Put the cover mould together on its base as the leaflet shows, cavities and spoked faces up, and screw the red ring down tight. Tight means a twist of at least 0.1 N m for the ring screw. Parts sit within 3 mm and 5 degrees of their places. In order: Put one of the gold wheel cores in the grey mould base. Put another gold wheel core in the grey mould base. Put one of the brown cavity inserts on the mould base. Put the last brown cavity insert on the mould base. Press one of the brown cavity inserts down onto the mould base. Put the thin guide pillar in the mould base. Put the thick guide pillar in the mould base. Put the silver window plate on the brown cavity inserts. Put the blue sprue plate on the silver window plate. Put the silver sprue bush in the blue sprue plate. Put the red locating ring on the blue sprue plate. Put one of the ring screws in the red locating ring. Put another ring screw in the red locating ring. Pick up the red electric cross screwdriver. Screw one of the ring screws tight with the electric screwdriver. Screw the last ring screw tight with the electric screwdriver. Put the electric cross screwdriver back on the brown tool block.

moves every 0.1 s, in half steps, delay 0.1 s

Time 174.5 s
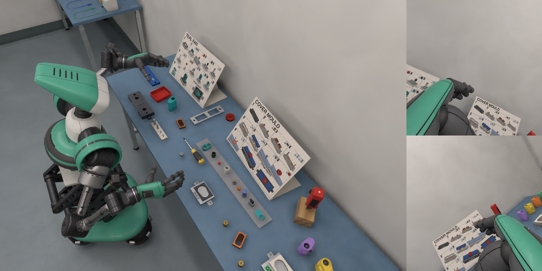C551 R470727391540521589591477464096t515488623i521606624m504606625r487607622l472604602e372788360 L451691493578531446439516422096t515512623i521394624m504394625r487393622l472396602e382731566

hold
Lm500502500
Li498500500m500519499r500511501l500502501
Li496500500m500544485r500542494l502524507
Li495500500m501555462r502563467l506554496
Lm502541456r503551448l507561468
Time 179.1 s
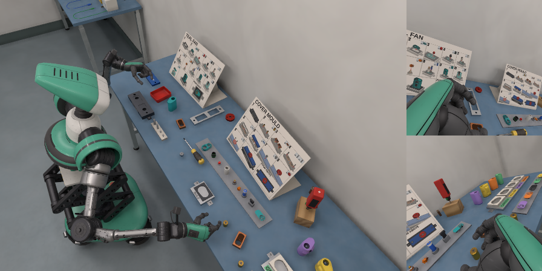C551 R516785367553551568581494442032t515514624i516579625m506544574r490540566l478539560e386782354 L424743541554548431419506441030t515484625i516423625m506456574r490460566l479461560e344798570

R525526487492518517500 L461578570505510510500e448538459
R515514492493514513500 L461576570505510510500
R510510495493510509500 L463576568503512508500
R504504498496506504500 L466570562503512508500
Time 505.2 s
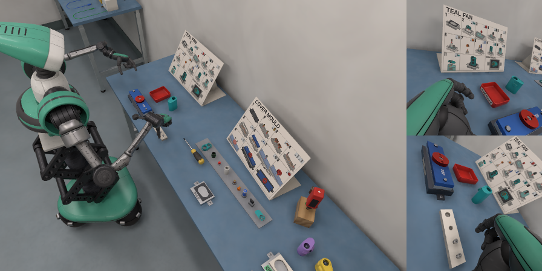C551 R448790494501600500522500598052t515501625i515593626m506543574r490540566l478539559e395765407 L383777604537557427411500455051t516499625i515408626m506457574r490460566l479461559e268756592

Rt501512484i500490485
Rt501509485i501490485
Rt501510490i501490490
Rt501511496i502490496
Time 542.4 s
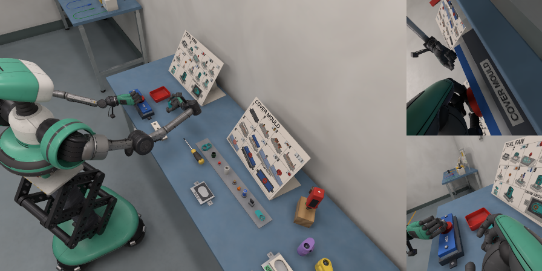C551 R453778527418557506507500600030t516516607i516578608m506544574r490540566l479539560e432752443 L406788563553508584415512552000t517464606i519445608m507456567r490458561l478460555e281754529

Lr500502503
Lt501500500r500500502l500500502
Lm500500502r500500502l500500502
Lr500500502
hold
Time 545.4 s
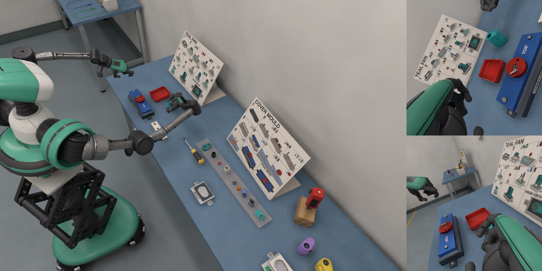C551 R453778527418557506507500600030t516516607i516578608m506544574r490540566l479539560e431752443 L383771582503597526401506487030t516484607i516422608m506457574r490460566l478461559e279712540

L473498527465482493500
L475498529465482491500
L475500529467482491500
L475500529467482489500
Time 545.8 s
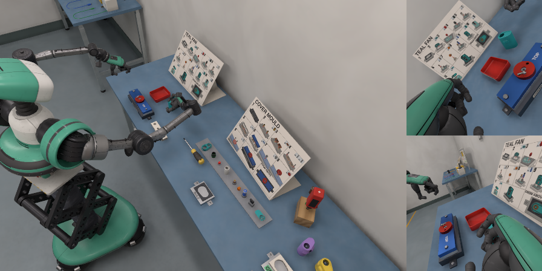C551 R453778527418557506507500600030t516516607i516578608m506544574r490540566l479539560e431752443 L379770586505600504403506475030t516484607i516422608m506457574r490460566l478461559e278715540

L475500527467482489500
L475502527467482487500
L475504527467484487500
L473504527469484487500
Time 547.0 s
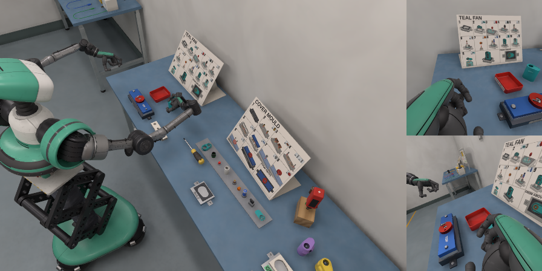C551 R453778527418557506507500600030t516516607i516578608m506544574r490540566l479539560e431752443 L365772600541576450420502439030t516484607i516422608m506457574r490460566l478461559e282728540

L487504511485490489500
L491502507487492493500
L494502505492496497500
hold
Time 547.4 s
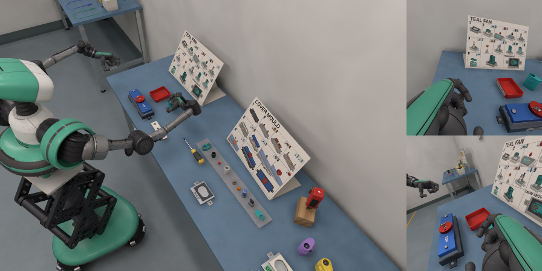C551 R453778527418557506507500600030t516516607i516578608m506544574r490540566l479539560e432752443 L363773602549567444425500434030t516484607i516422608m506457574r490460566l478461559e285730539

hold
hold
hold
Re505498493
Re513494489
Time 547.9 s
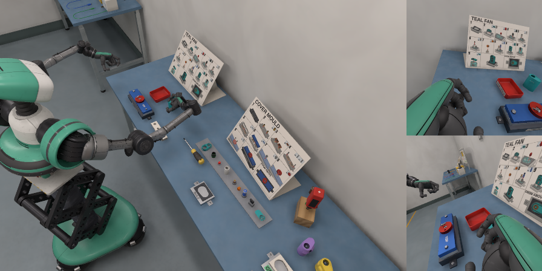C551 R453778527418557506507500600030t516516607i516578608m506544574r490540566l479539560e432752443 L363773602549567444425500434030t516484607i516422608m506457574r490460566l478461559e286730539

Re517490484
R498500500e517490484
Re511492489
hold
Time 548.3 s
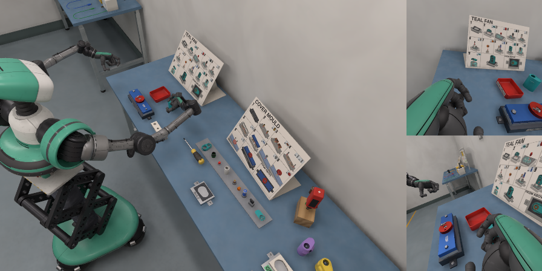C551 R453778527418558506507500600030t516516607i516578608m506544574r490540566l479539560e435750440 L363772602549567444425500434030t516484607i516422608m506457574r490460566l478461559e286730539

hold
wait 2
Rt501498504i499503505
Rt503491512i498511514
Rt499482516i499521515
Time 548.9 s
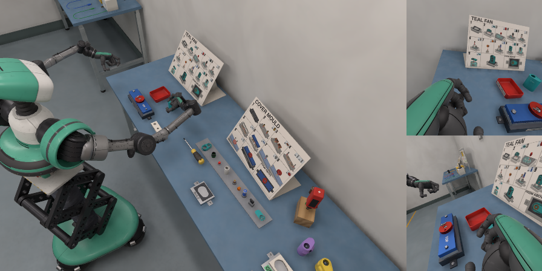C551 R453778527418558506507500600031t516516608i516579609m506544574r490540566l479539560e435750440 L363773602548567444425500434030t516484607i516422608m506457574r490460566l478461559e286730539

Rt498477512i500522509
Rt498481504
Ri501505500
Rt500496499
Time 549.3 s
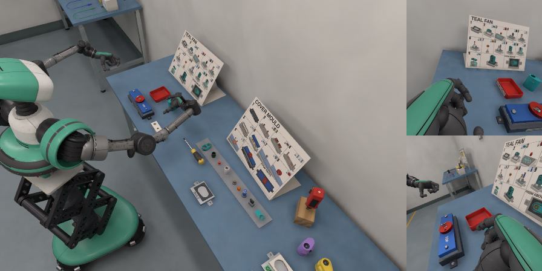C551 R453778527418558506507500600067t515492624i515605624m506544574r490540566l479539560e435750440 L363773602549567444425500434030t516484607i516422608m506457574r490460566l478461559e286730539

hold
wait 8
Rt500503501i500499500
R494496501500506500500t500511501i500494501
R486492503500514500500t500516501i500489501
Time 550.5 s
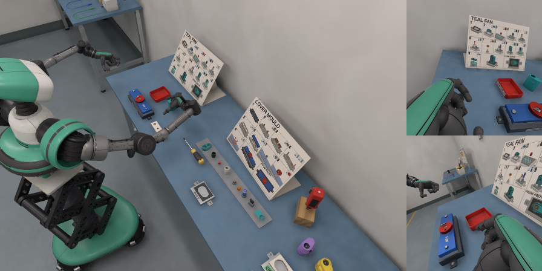C551 R453778527418558506507500600068t515489623i515602625m506544574r490540566l479539560e435750440 L363773602549567444425500434030t516484607i516422608m506457574r490460566l478461559e286730539

R477488506500524500500i500491499
R471484509500532502500t500511500i500494499
R465480510500536502500t500512500i500493499
R463478512500540502500t500514500i500489500
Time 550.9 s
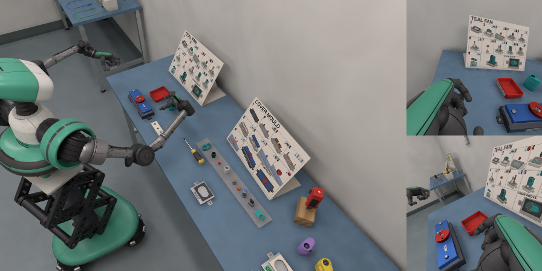C551 R447775530422558523528500596043t515509624i515589625m506544574r490540566l479539560e433760427 L363773602548567444425500434030t516484607i516422608m506457574r490460566l478461559e286730539

R461480512502540502500t500512500i500488500
R461482512502540502500t500510500i500488500
R461484514500538502500t500508500i500488500
R461486514500538502500t500508500i500488500e492516465
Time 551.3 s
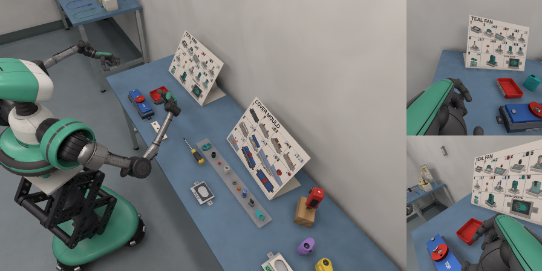C551 R440771534431558543553500585021t515522625i515573626m506544574r490540566l479539560e430767417 L363772602549567444425500434030t516484607i516422608m506457574r490460566l478461559e286730539

R461488514502540502500t500499500i500497500
R459488514502540502500t500504499i500494499m500500498r500500498l500500499
R459488516502540502500t500501500i500497500m501500500r499500500l501500500
R461492516500538502500t500504500i500496500l500500501
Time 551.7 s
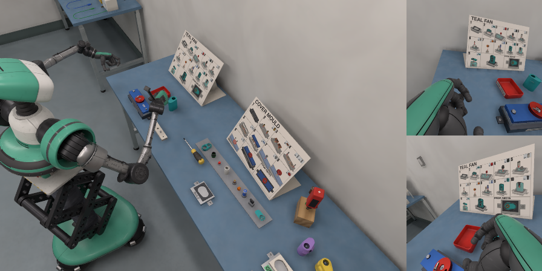C551 R434769537443557559572500570014t515526624i516566625m506544573r490540565l479539559e427770413 L363772602548567444425500434030t516484607i516422608m506457574r490460566l478461559e285730539

R461494516500540502500t500503500m500500501r500500501l500500501
R463498516502540502500i500498499
R462500518502540502500t500506498i500493498m500500498r500500498l500500498
R462502518500540502500t499500500i499500500m500499500r500500499l500500499
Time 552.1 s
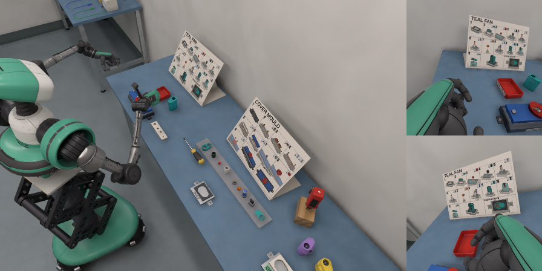C551 R426769541460556573588500548009t515529624i516563625m506544574r490540566l479539560e417777416 L363773602548567444425500434030t516484607i516422608m506457574r490460566l478461559e285730539

R462506518500542502500t500503500i500498500m500500499r500500499e424526540
R460510518500542502500t500504499i500497499m500500497r500500497l501501498e437516536
R458514518500540500500t500500501i500502501m500500501r500500501l501500501e451508537
R458516520500540500500e462502540
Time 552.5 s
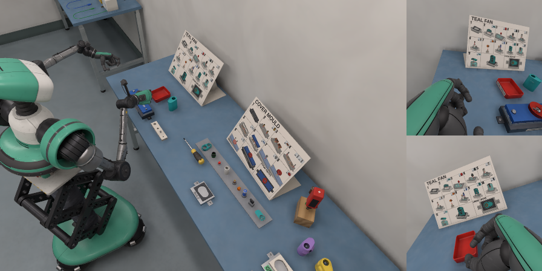C551 R418770545484556582598500519003t515533623i516560624m507543572r490540564l479540558e400783426 L363772602549567444425500434030t516484607i516422608m506457574r490460566l478461559e286730539

R460518520502540502500e466498544
R460520522502540502500t500499500e471492547
R458526520500538502500e473488551
R458526520500538500500e473484553
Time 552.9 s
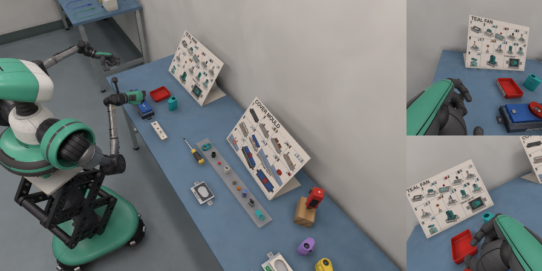C551 R412774549504555584600500495008t515531625i516564626m507543574r490540566l479539560e396782432 L363773602548567444425500434030t516484607i516422608m506457574r490460566l478461559e285730539

R462530520502536500500e477482553
R466530518502532500500e481478550
R471532515500526502500e486478546
R475528513500522502500e488476541
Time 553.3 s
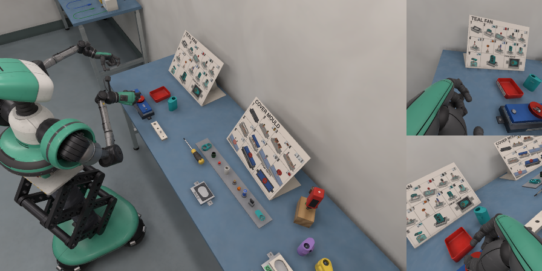C551 R405780553525553581596500471008t515531624i516564626m507543574r490540566l479539560e391779443 L363773602549567444425500434030t516484607i516422608m506457574r490460566l478461559e285730539

R483524510500518500500e491480533
R487516507500512500500e492484525
R492510503500506500500e495492513
Re499498506
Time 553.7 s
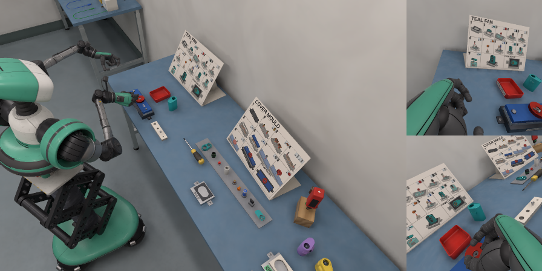C551 R403785555534553578592500460008t515531624i516564626m507543574r490540566l479539560e389775450 L363773602549567444425500434030t516484607i516422608m506457574r490460566l478461559e286730539

R500500500
hold
hold
R502510502
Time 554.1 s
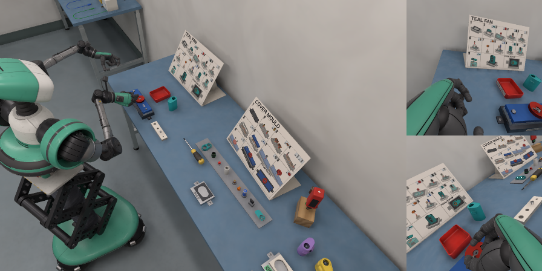C551 R402785555534553578592500460008t515531624i516564626m507543574r490540566l479539560e389774450 L363773602548567444425500434030t516484607i516422608m506457574r490460566l478461559e285730539

R505518506e510496503
R505524508e515494505
R507524505498498500500e517492504
R502524504e512494503
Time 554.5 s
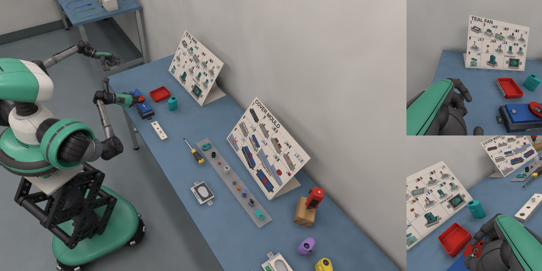C551 R403789556534553578592500460008t515531624i516564626m507543574r490540566l479539560e391773451 L363773602549567444425500434030t516484607i516422608m506457574r490460566l478461559e285730539

R502520502e510496501
R500514500e506498501
hold
hold
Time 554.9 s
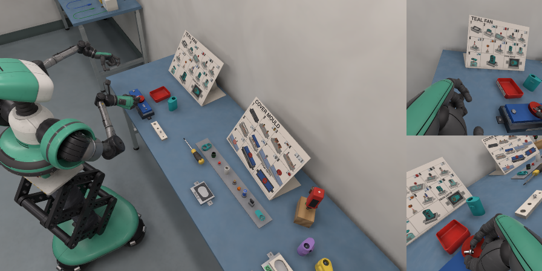C551 R404792556534553578592500460008t515531624i516564626m507543574r490540566l479539560e393773451 L363773602549567444425500434030t516484607i516422608m506457574r490460566l478461559e285730539

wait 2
R498500500t500503500i500496500e508496503
Rt500505500i500494500
Ri500494500
Rt500504500i501493500
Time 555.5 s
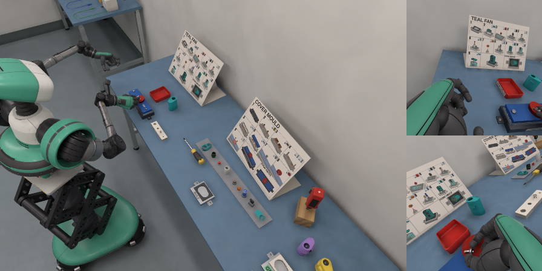C551 R404792556534553578592500460002t515534624i516559626m507543574r490540566l479539560e394772452 L363773602548567444425500434030t516484607i516422608m506457574r490460566l478461559e285730539

Rt500504500i501493500
Rt500502499i501496498
Rt501505498i501494497m500500498r500500498l500500498
R500502500m500500497r500500497
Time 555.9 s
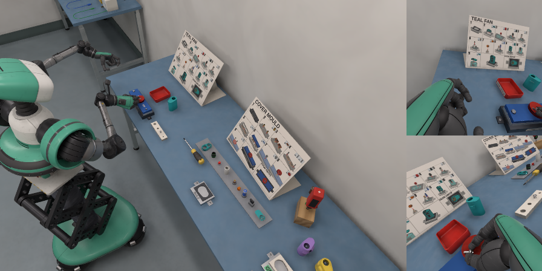C551 R404792556534553578592500460000t515535624i516556626m507543574r490540566l479539559e394772452 L363772602549567444425500434030t516484607i516422608m506457574r490460566l478461559e285730539

Rt501508498i501494498m500500497l500500497
Ri501494499m500500497r500500497
Rt500507499m500500497l500500498
hold
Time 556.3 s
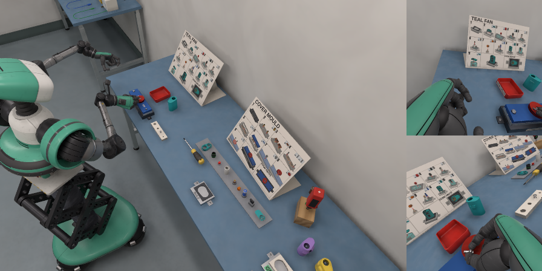C551 R404792556534553578592500460000t516536624i516556626m507543570r490540562l479539556e394772452 L363772602549567444425500434030t516484607i516422608m506457574r490460566l478461559e285730539

Ri501492497m500500497r500501498l500501498
hold
Rm500501498r500501498
Ri501493498l501501499
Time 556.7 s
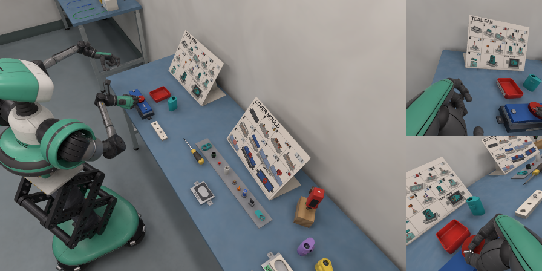C551 R404792556534553578592500460000t516536625i516555626m507543567r490541560l478540554e394772452 L363772602549567444425500434030t516484607i516422608m506457574r490460566l478461559e285730539

hold
hold
R504496500490492505500e522494500
R506494499483482510500e540488498
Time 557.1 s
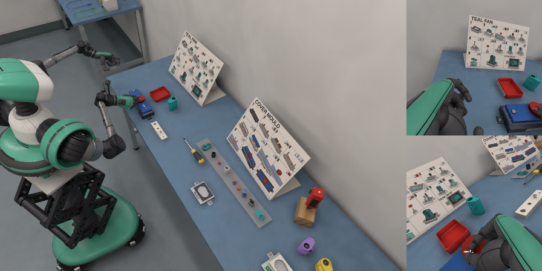C551 R404792556532555577592500462000t516536625i516555626m507544567r490541559l479541554e395772452 L363773602549567444425500434030t516484607i516422608m506457574r490460566l478461559e285730539

R508490501477478510500
R506490501475478509500i501495499
R506492503475478509500i500496499
R506494503475478509500m500500501l500499501
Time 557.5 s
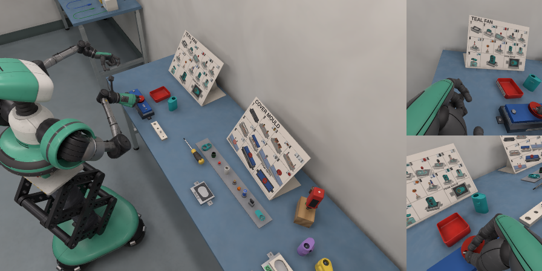C551 R404791556518568571597502474000t516538624i517553626m507544567r490541559l479541554e400770451 L363772602549567444425500434030t516484607i516422608m506457574r490460566l478461559e286730539

R507494505475478507500r500500501
R507494505472478505500i500496499e523482512
R509494507472478505500
R507496507474478505500t499503499
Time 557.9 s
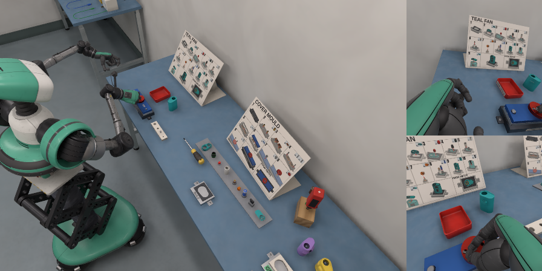C551 R405790557504580560599504488000t516540624i517552625m507544567r490541560l479540555e404768452 L363773602549567444425500434030t516484607i516422608m506457574r490460566l478461559e286730539

R502496504i500496499
R500498500494494501500
Ri501496498
Rt500504499i501495498
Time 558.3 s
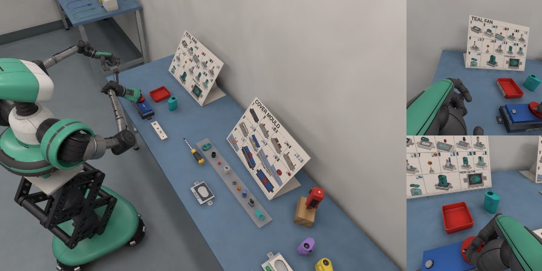C551 R406790557497586552600505496000t516540624i517551625m507544567r490541560l479540555e406765454 L363772602549567444425500434030t516484607i516422608m506457574r490460566l478461559e285730539

hold
R500496500502500500500
R500492498506502497500
R500490496512504497500t500502499i501497499m500499501
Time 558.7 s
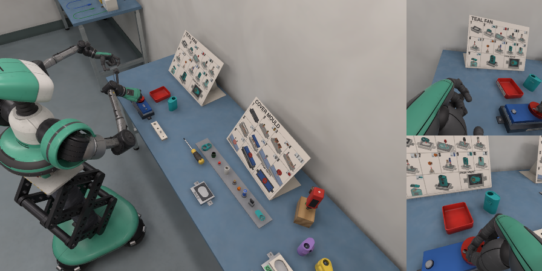C551 R406789557498585552600505496000t516540624i517551625m507544567r490541560l479540555e406765454 L363773602549567444425500434030t516484607i516422608m506457574r490460566l478461559e285730539

R500494496516504496500t500498500i500503500m500499503r500500502l500500502
R500498496518504496500t499492500i498510500m500500505r500501503l500500503
R497500494518504496500t499491500i498511500m500500506r500500504l500500503
R497500494518504496500r500500502
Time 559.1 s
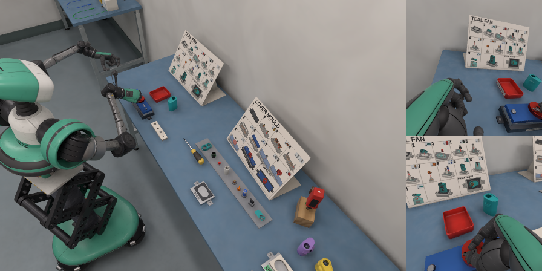C551 R406788557502578562600502494002t515534624i516559625m507544573r490541563l478540557e407768451 L363773602548567444425500434030t516484607i516422608m506457574r490460566l478461559e285730539

R499500494518504496500r500500502l500500502
R499500494516502496500r500499502
R498500496514502497500i500501500
R498500498510502499500l501499501
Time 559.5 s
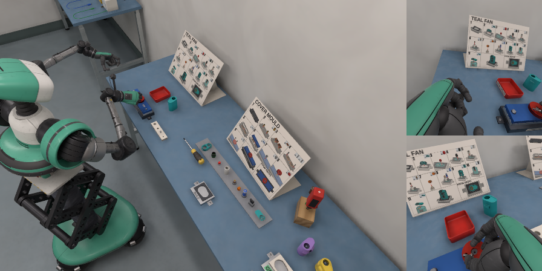C551 R406788556505572570600500492007t515530624i515562625m507544575r490541566l478540559e407770448 L363773602549567444425500434030t516484607i516422608m506457574r490460566l478461559e285730539

hold
R500498500502500500500
hold
R500500498
hold
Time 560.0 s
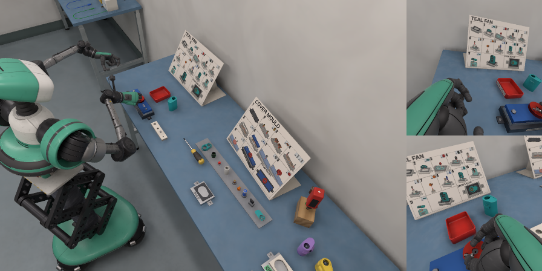C551 R405788556506569572600500492008t515530624i515563625m507544575r490540566l479539560e407771447 L363773602549567444425500434030t516484607i516422608m506457574r490460566l478461559e285730539

hold
R502500500502500504500t500502500i500498500
R502502500505500508500m500500499r500500499l500500499
R502504498507500509500t501505499i501495499m500500497r500500497l500500497
R502506498507500511500t500499500i500499500m499500500r499500500l500500499
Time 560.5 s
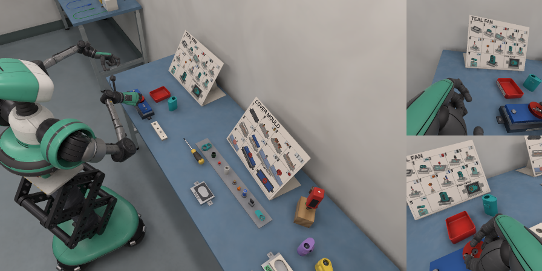C551 R406788556504568573600503491005t515532624i516561625m507544574r490540566l479539559e407771445 L363773602549567444425500434030t516484607i516422608m506457574r490460566l478461559e285730539

R502506498507500511500t500503499i500496499m500500499r499500500
R502504498507498511500t500499501i499502501m500500502r500500502l500500502e509502487
R502506498507498511500t500501500i500499500m500500501r500501500l500500501
R502506498507498511500t501503500i501497499m500500498r500501498l500501498
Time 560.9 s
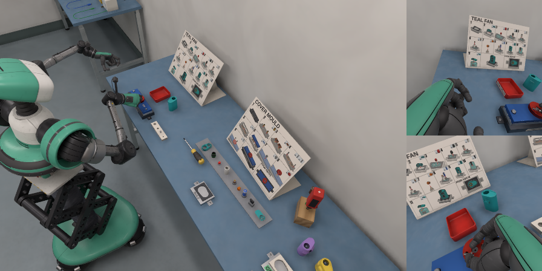C551 R406789556499564576599510492002t515534623i516559625m506544573r490540565l479539559e408772443 L363773602549567444425500434030t516484607i516422608m506457574r490460566l478461559e285730539

R500510498505500508500t500499500i500501500m499500500r500500501l501500500
R500510500505500506500m500500501r500500501l500500501
Rt500498501
hold
